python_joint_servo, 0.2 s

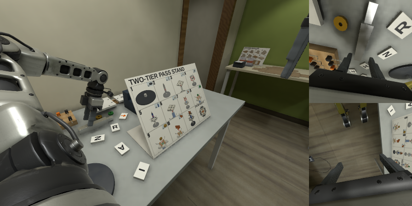R joints 124 4 -79 63 -63 115 -111, 404 11 1104, 0 0 -100, 0 100 0, 110. L joints 20 115 -50 91 108 -88 -18, 177 606 814, -42 -1 -91, 1 -100 0, 50. Torso joints 256. Base. Head 48 29. Camera 101 68 1156, 58 65 -49, 74 -67 0
right.servo_j([2.168, 0.064, -1.376, 1.096, -1.099, 2.015, -1.940])
right.gripper.move(0.110)
left.servo_j([0.355, 2.009, -0.871, 1.582, 1.880, -1.538, -0.315])
left.gripper.move(0.050)
torso.move(0.256)
base.move(0.000, 0.000, 0.000)
head.move(0.839, 0.507)

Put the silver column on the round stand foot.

left.servo_j([0.346, 1.993, -0.856, 1.550, 1.872, -1.549, -0.329])
